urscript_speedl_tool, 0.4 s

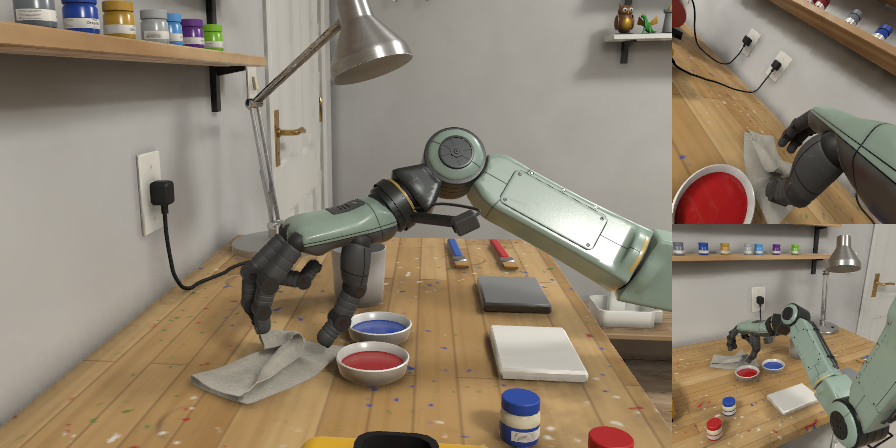R -50 266 697, -36 93 -10, -89 -37 -28, 60, tips 19 16 148, 31 95 150, 8 95 150, -14 48 80. Camera 313, 0 21 98, 100 2 0

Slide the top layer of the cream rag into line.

speedl(in_tool([-0.003, 0.039, -0.016, 0.67, 0.00, -0.17]), a=5)
rq_move(122)
set_thumb([0.000, 0.000, 0.000])
set_index([0.000, 0.000, 0.000])
set_middle([0.000, 0.000, 0.000])
set_ring([0.000, 0.000, 0.000])
